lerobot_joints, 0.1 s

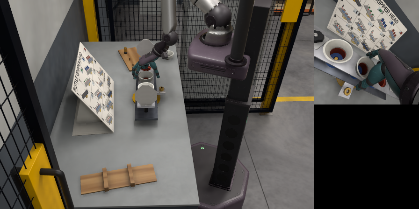R joints 20 56 23 139 -2 -45 -33, 369 76 145, 0 0 -100, 92 38 0, 96, tips 16 -13 123, 24 106 124, 6 106 126, -10 41 66, -21 39 60. Torso joints 863. Base. Camera -146 1282 1033, 27 -72 -63, -93 -36 0
{"j1.pos": 19.5, "j2.pos": 55.6, "j3.pos": 22.6, "j4.pos": 139.2, "j5.pos": -1.5, "j6.pos": -44.8, "j7.pos": -32.7, "grip.pos": 100, "thumb_x.pos": 15.5, "thumb_y.pos": -12.6, "thumb_z.pos": 122.8, "index_x.pos": 24.0, "index_y.pos": 105.9, "index_z.pos": 124.3, "middle_x.pos": 6.1, "middle_y.pos": 106.1, "middle_z.pos": 125.5, "ring_x.pos": -9.6, "ring_y.pos": 40.6, "ring_z.pos": 65.9, "little_x.pos": -21.4, "little_y.pos": 39.1, "little_z.pos": 59.7, "t1.pos": 862.9, "forward.pos": 0.0, "left.pos": 0.0, "turn_left.pos": 0.0}

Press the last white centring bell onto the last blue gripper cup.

{"j1.pos": 19.4, "j2.pos": 54.9, "j3.pos": 22.9, "j4.pos": 139.2, "j5.pos": -1.2, "j6.pos": -44.1, "j7.pos": -32.6, "grip.pos": 100, "thumb_x.pos": 15.4, "thumb_y.pos": -13.6, "thumb_z.pos": 122.9, "index_x.pos": 23.9, "index_y.pos": 106.6, "index_z.pos": 124.3, "middle_x.pos": 6.0, "middle_y.pos": 107.0, "middle_z.pos": 125.5, "ring_x.pos": -9.6, "ring_y.pos": 40.7, "ring_z.pos": 65.7, "little_x.pos": -21.2, "little_y.pos": 39.2, "little_z.pos": 59.2, "t1.pos": 862.9, "forward.pos": -0.1, "left.pos": -0.1, "turn_left.pos": 0.0}
